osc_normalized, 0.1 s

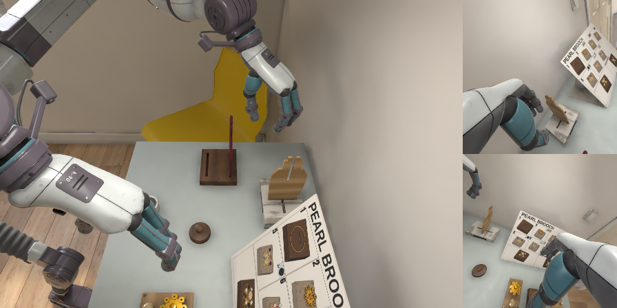R 600 23 298, 0 0 -100, 100 0 0, 119, tips 21 -13 152, 30 130 154, 6 130 155. L 738 407 256, 2 -6 -100, -97 23 -4, 43, tips 22 -26 153, 30 -89 154, 6 -90 154. Camera 800 -136 710, -18 66 -73, 96 29 2

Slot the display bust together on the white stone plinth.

[0.000, 0.000, 0.000, 0.000, 0.000, 0.000, -1.00, 0.000, 0.000, 0.000, 0.000, 0.000, 0.000, 0.000, 0.000, 0.000, -0.055, 0.035, 0.000, 0.006, 0.004, 0.094, 0.28, 0.000, 0.000, 0.000, 0.000, 0.000, 0.000, 0.000, 0.000, 0.000]
